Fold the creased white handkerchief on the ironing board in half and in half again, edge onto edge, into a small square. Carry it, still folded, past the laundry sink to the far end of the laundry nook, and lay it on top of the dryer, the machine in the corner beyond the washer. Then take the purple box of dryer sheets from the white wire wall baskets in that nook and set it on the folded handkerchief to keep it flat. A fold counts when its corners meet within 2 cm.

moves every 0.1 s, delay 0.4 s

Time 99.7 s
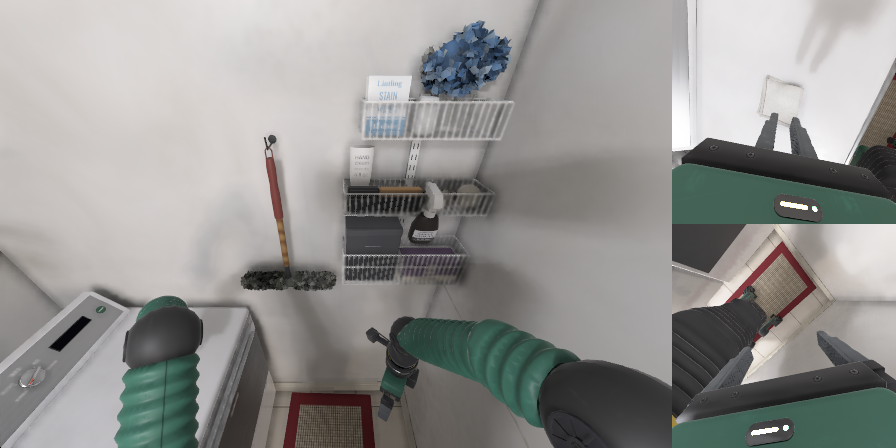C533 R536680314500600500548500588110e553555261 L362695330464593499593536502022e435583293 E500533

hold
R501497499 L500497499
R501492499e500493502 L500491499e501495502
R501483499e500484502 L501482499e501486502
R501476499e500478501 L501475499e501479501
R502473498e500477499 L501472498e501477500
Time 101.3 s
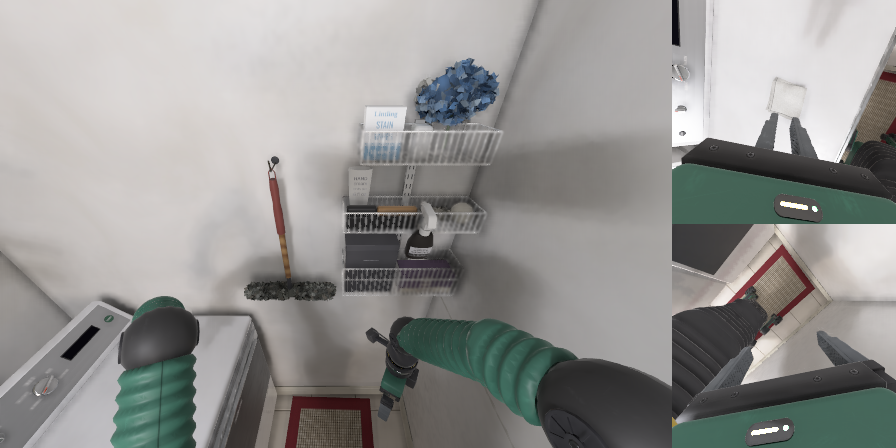C533 R536680314500600500548500588110e553555262 L361695330465594500594535502022e435583293 E500533

R525475522510502501500
R530470527512503501500
R533467530513503501500
R534467531514502501500
R534467532514503501500
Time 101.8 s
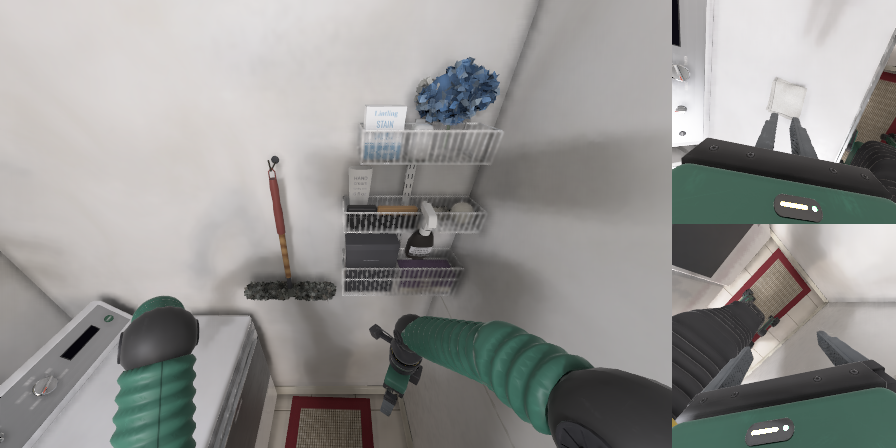C533 R539677317499600504549497587110e553554259 L362695330465594500594535502022e435582293 E500533

R534466531514503501500
R533466531514503501500
R533466531514503500500
R534466530514503500500
R533466529513503501500
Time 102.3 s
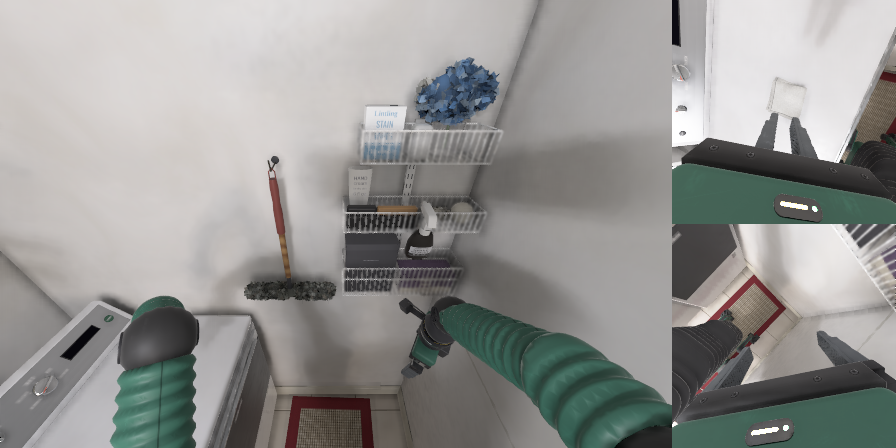C533 R555661333498596527554478582110e554552249 L361694330465594500594535502022e435582293 E500533

R529471525511503501500
R523477520509502501500
R516483514508501500500
R512487510506501500500
R506492504 L500498499
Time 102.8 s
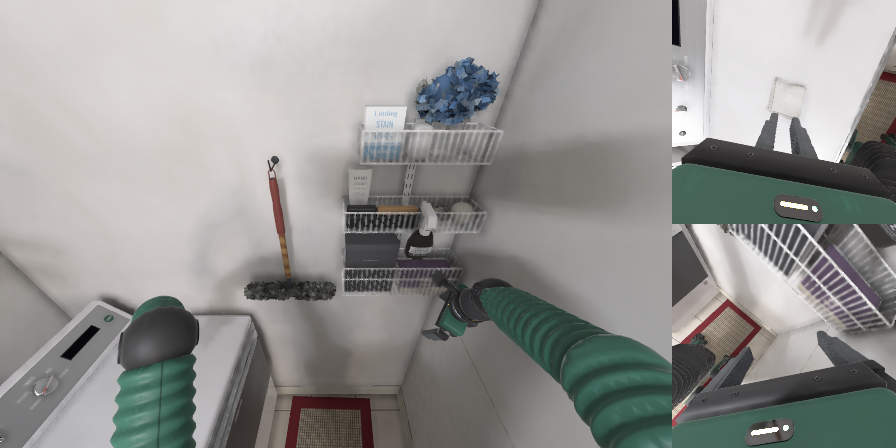C533 R571643350498587549558461571110e555551247 L361694330465594500594535502022e435582293 E500533

R502496500
hold
hold
hold
hold
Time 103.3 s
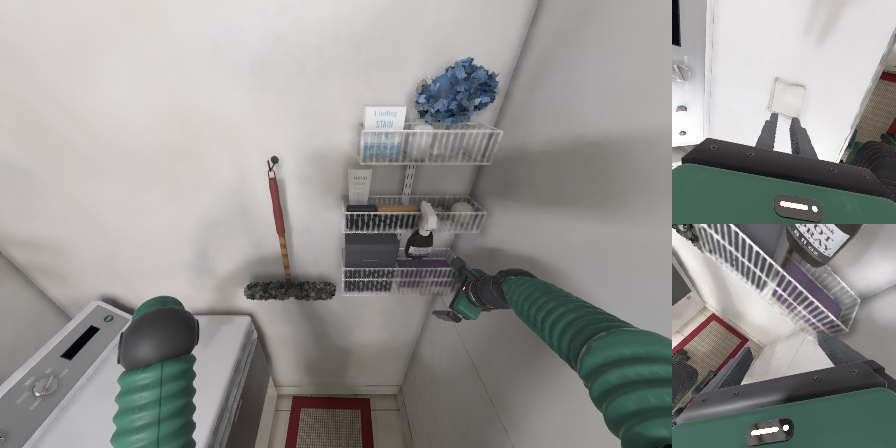C533 R579635358498581559560454565110e557552248 L361694330465594500594535502022e435582293 E500533

hold
R502499498
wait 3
R503498504
R506498511
R509499518
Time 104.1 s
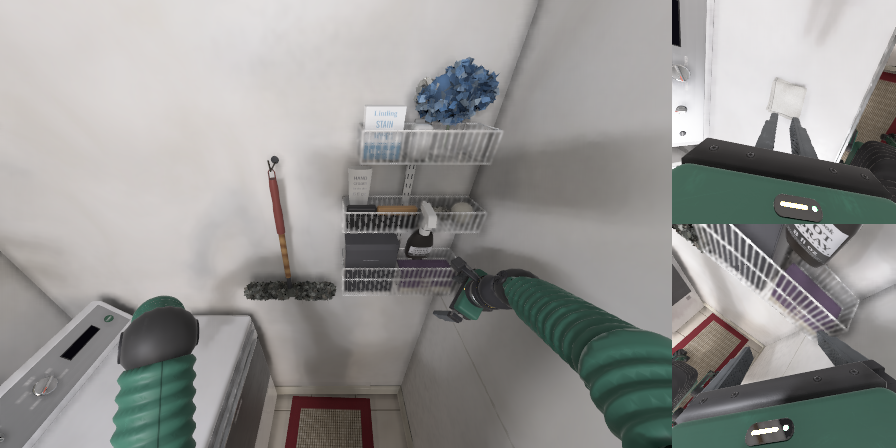C533 R579635358499581559560454565110e557552248 L361694330465594500594535502022e435582293 E500533

R510499522
R511499524
R511500524
R510502523500500499500
R509504523
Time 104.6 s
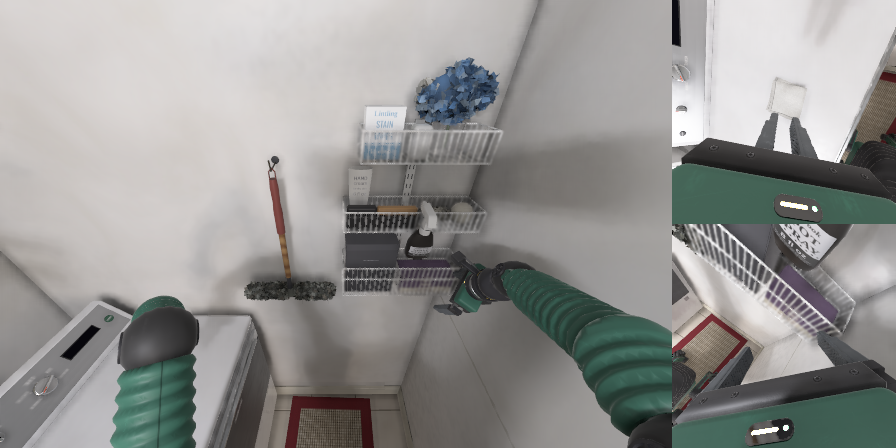C533 R582635364498581558560454565110e560553252 L361694330465594500594535502022e435582293 E500533

R509505523499500499500
R509505523499500498500
R508506523499499498500
R507508522499499499500
R506513519497500499500
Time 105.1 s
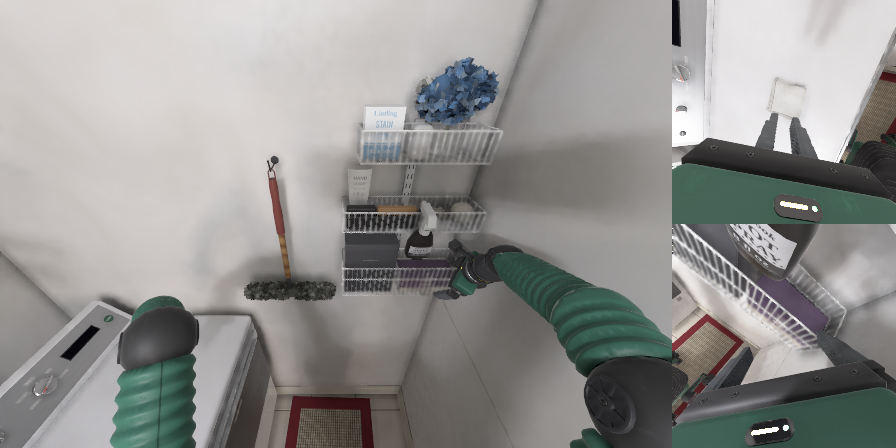C533 R586637377499582558560454566110e566558264 L361694330465594500594535502022e434582293 E500533

R505518514494501499500
R503521510492501499500
R502522507492501499500
R502519503494499500500
R501514498496498500500
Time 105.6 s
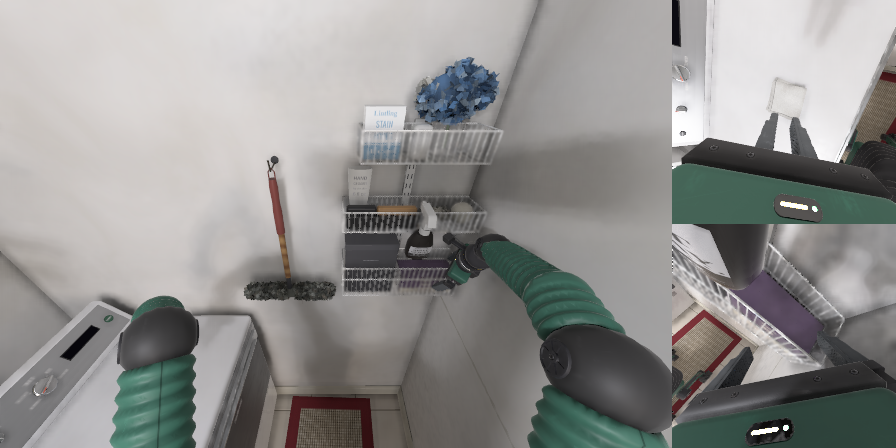C533 R590643388500585553558457569110e570566277 L361694330465594500594535502022e434582293 E500533

R501509495497498501500
R501506495498498501500
hold
hold
R500502498499500500500
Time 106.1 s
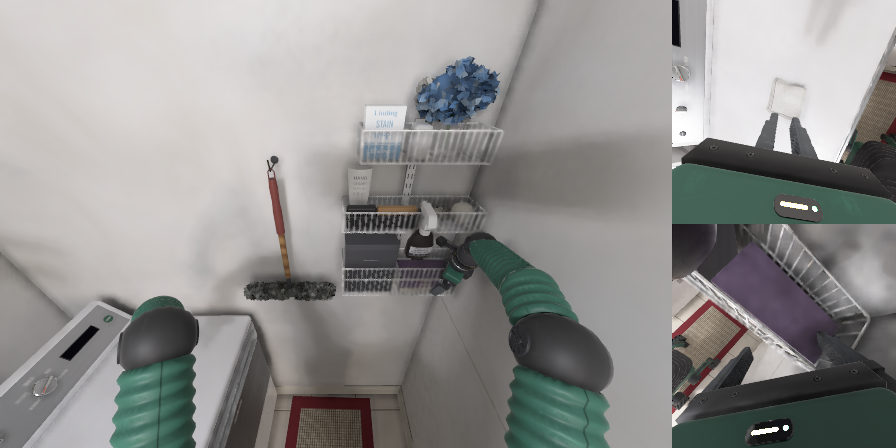C534 R591653391500591542557465574110e571575286 L361694330465594500594535502022e434582292 E500533

hold
hold
R500503498
R499504498
R496504498
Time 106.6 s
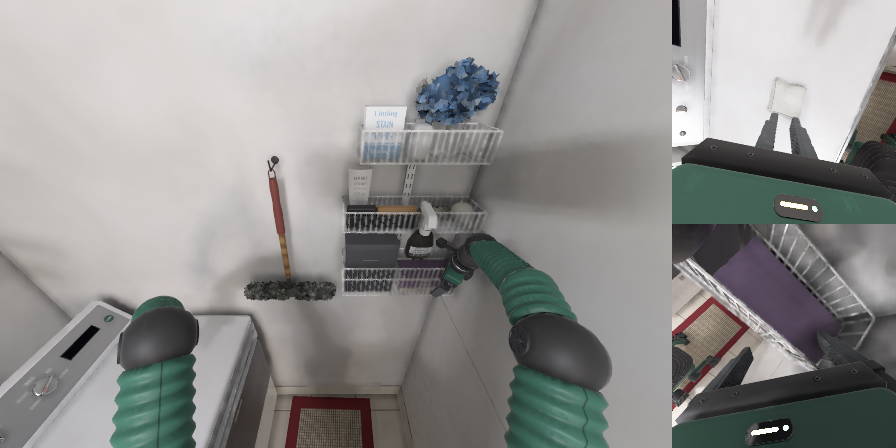C533 R591654391500591542556465576110e572576287 L361694330465594500594535502022e435582293 E500533

R492505498
R488505497
R486505497
R486505498
R486506499
R487506499
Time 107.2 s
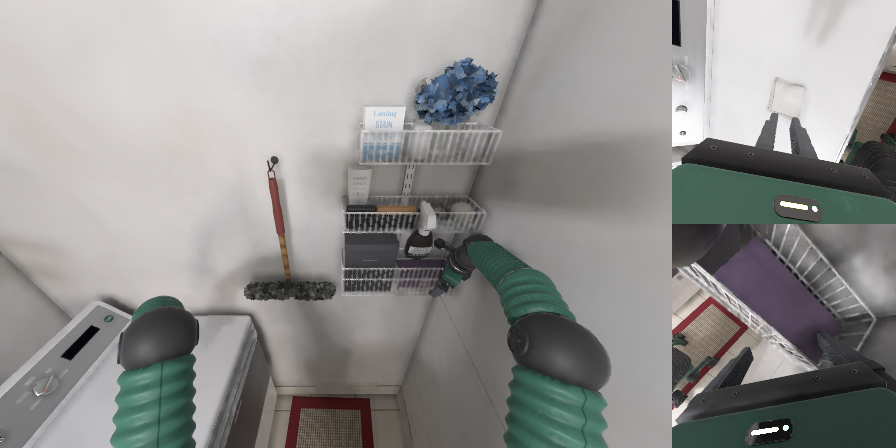C533 R589654391500590543556464575110e570576288 L361694330465594500594535502022e434582293 E500533

R487506498
R488506498
R489506498
R491506498
hold
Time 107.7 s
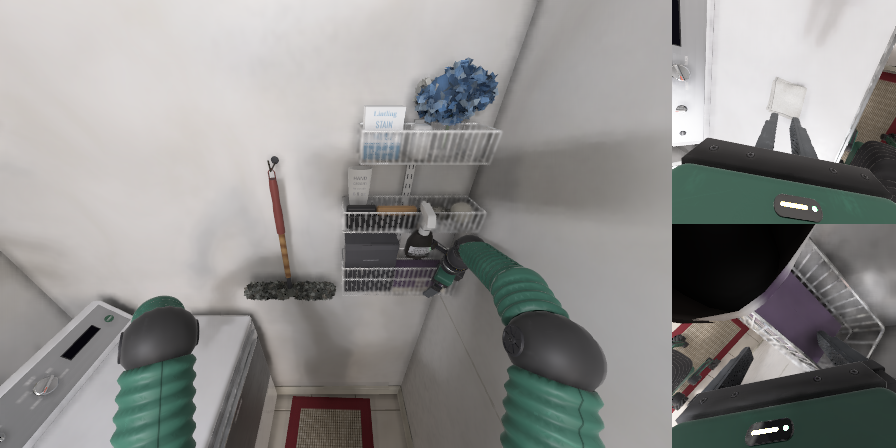C533 R585655391501590543556464575110e568574287 L361694331465594500594535502022e434582293 E500533

hold
R494501498
R495496498
R500491499497500502500
R507487500497501502500
R514490498497503502500
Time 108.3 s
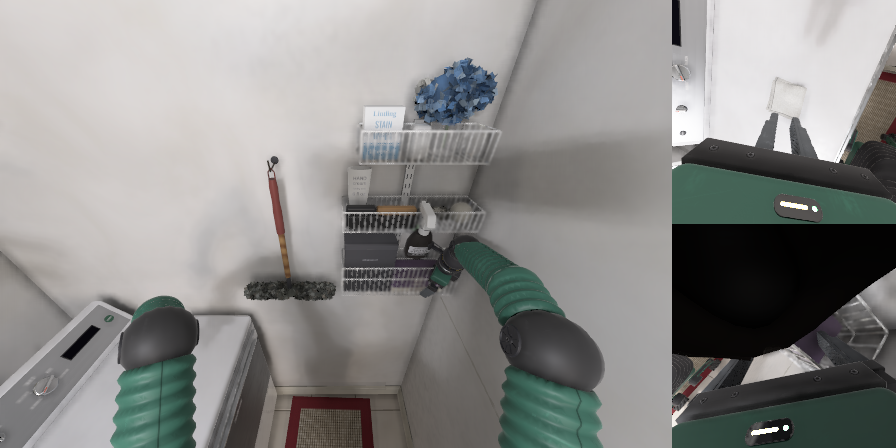C533 R582655391501590543556463574110e566573287 L361694331465594500594535502022e434582293 E500533

R519495497497505502500
R519499498497505502500
R515499499497504502500
R510500499498503501500
R507500499499502500500
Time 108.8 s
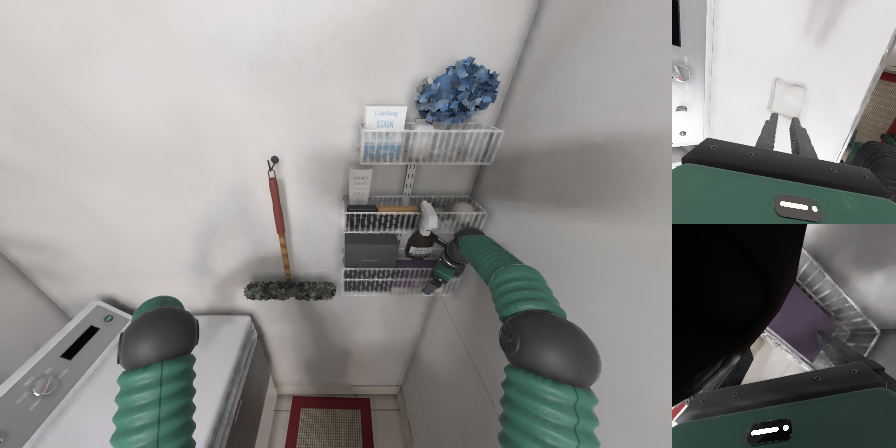C534 R584651390500592539558468575110e568575287 L361694330465594500594535502022e435582292 E500533

R504499498
hold
hold
hold
hold
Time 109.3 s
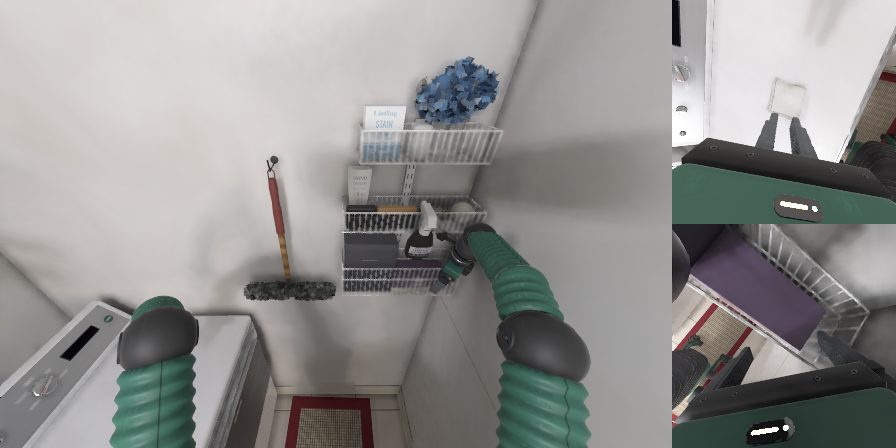C534 R591651390500594535564473572110e570580290 L361694330465594500594535502022e434582292 E500533

R501502498
R501506496499500499500
R501510495497500498500
R500514495494500498500
R500516497492501500500
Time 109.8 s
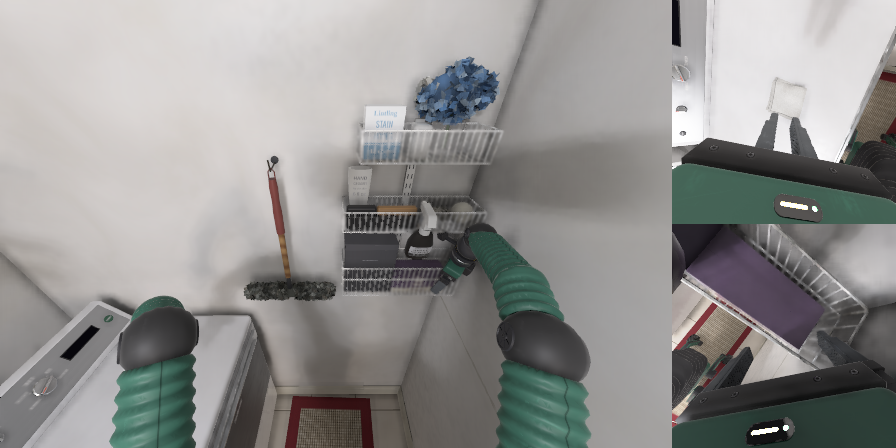C533 R592651390500594535564473572110e570580291 L361694330465594500594535502022e434582292 E500533

R499516498492502501500
R499514498494502501500
R499510497496502501500
R500506497497502501500
R500504497498501501500
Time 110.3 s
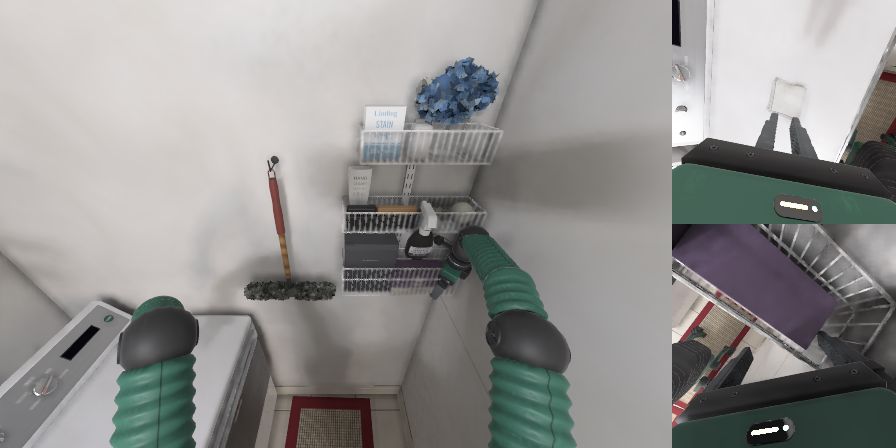C533 R592658389502597526564479574110e570584295 L361694330465594500594535502022e435582293 E500533

hold
hold
hold
R496499498
R490499497499500499500
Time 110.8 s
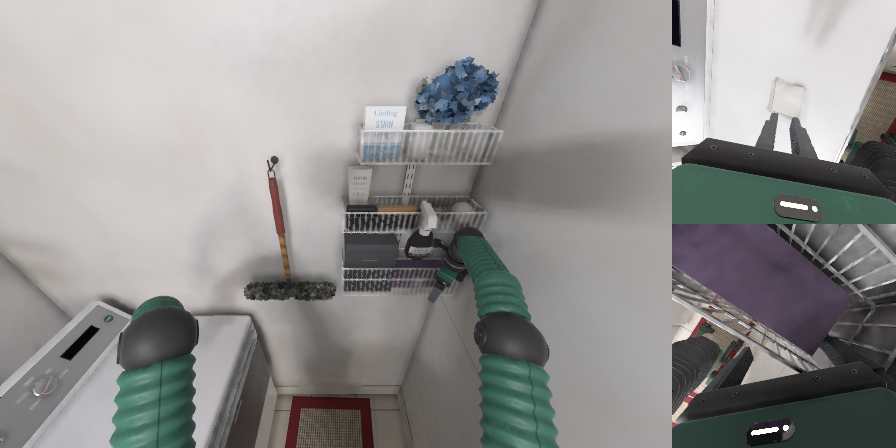C533 R591663389501598520566485573110e570592299 L361694330465594500594535502022e434582292 E500533

R487499497
R490499498500500500500
R493498498
R495497498
R495494498501498499500
R495490499502497498500
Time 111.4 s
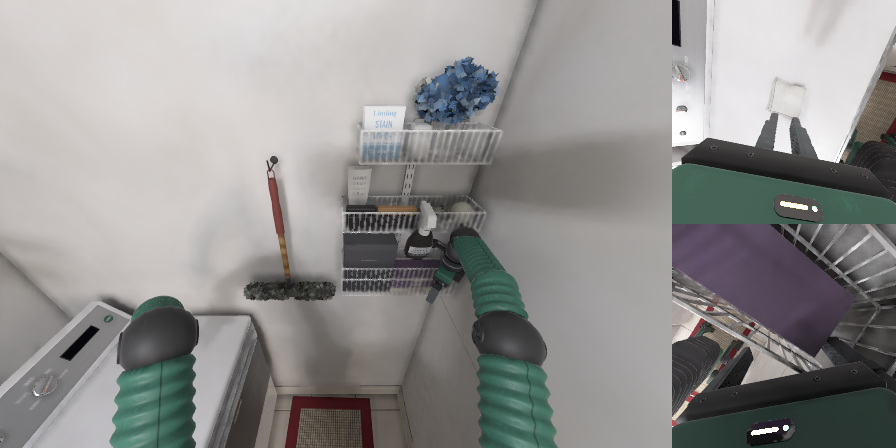C534 R589663388502598519567485573110e568591299 L361694330465594500594535502022e434582292 E500533

R495485498503497498500
R494482498503497497500
R493480498504495496500
R491480498506494496500
R490480499507492495500
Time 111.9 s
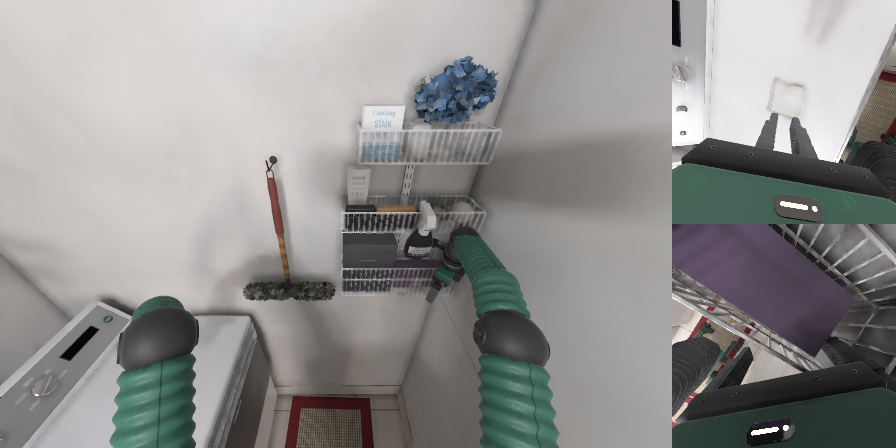C534 R589662388502598520567484573110e568589297 L361694330465594500594535502022e433582292 E500533

R489481499507491494500
R488482498507491495500
R486483499508492497500
R484483500508493498500
R482483500508493499500
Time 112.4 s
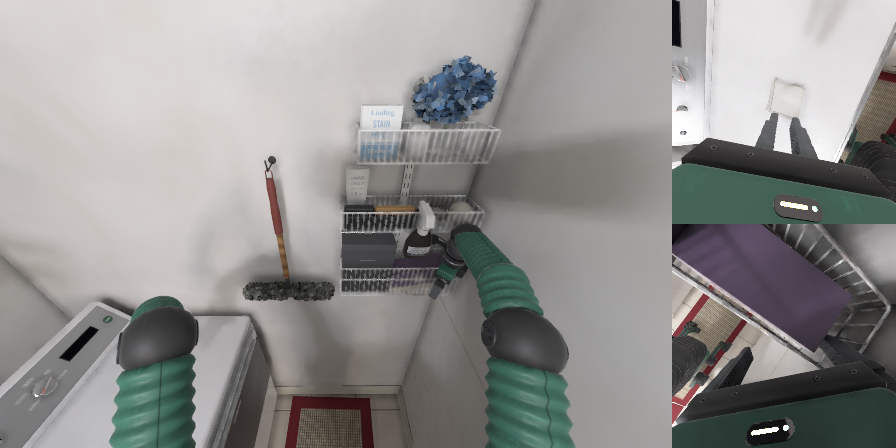C534 R589655388508596528561473574110e564580292 L360694330465594500594535502022e432582292 E500533

R482484500509493499500
R481486501509492499500
R481487501509492499500
R481488501510493499500
R482488501509492500500
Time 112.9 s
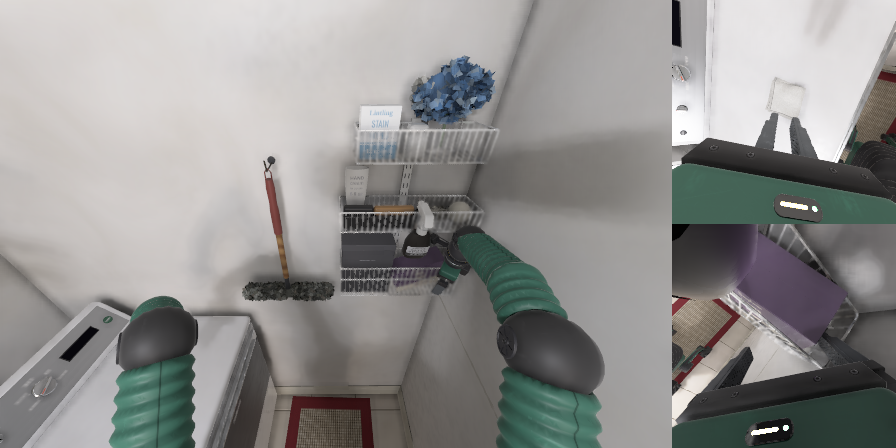C534 R589647388512590541553459574110e561571284 L360694330465594500594535502022e431582292 E500533

R483488502508491500500
R485490502508491500500
R485492502508492501500
R486493502507492502500
R486493502507492503500
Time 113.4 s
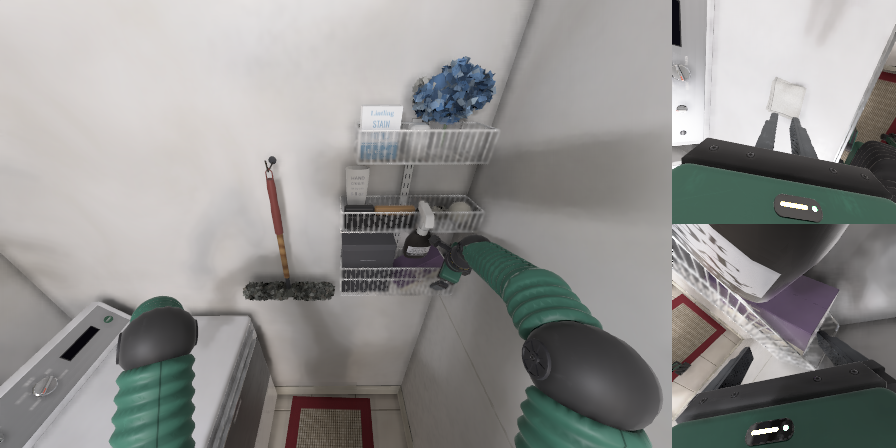C533 R587641389510581558548445569110e562564276 L360694330465594500594535502022e432583293 E500533

R488494501506493503500
hold
hold
hold
R492499499504495501500
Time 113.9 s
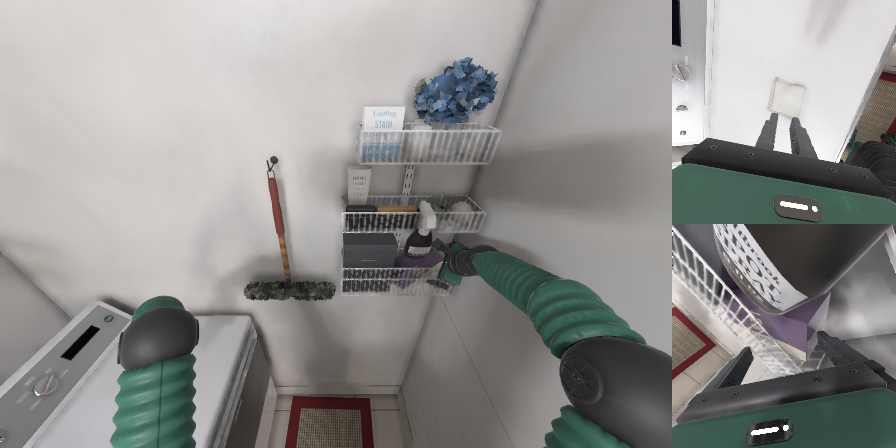C533 R583636391502571570541436564110e568562270 L361694330465594500594535502022e434582293 E500533

R487498499508492503500
R485498499509491503500
R484498499508491503500
R485498500506491502500
R488499500505493501500
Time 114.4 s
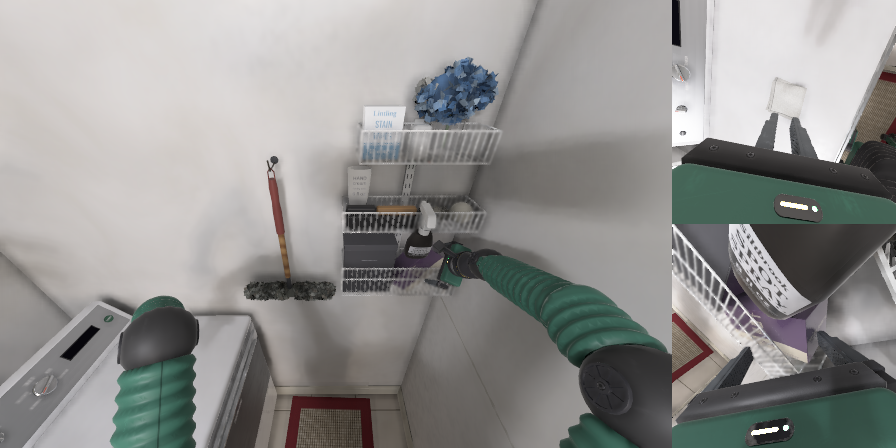C533 R581635391497567574539433563110e572562268 L361694330465594500594535502022e434582293 E500533

R492499499503495500500
hold
hold
hold
hold
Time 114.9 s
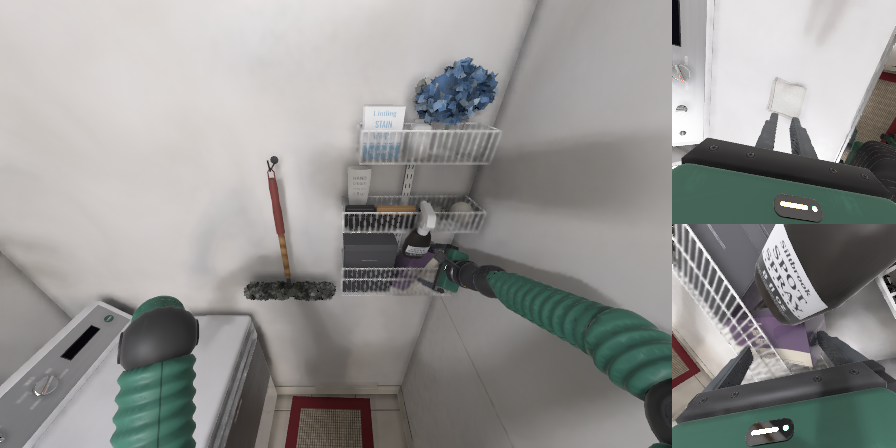C533 R574634392484555582534425557110e585566263 L361694330465594500594535502022e434582293 E500533

hold
R500493494501497499500
R502487486503495498500
R509485473504499498500
R515489461503504500500
